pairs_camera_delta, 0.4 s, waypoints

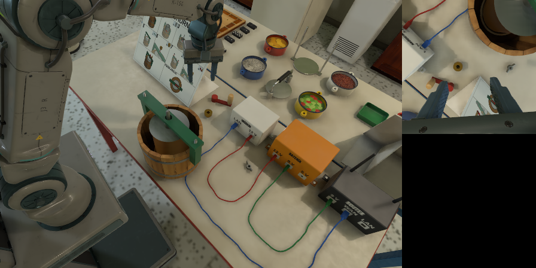R 2 -182 736, -4 55 83, -99 9 -10, 60. Base. Camera 786, 4 -54 -84

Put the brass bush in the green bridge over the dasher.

position x=+22 y=+42 z=+130 rotation rx=-0.9 ry=+15.7 rz=+23.5 | base forward=+0 left=+0 turn_left=+0.0
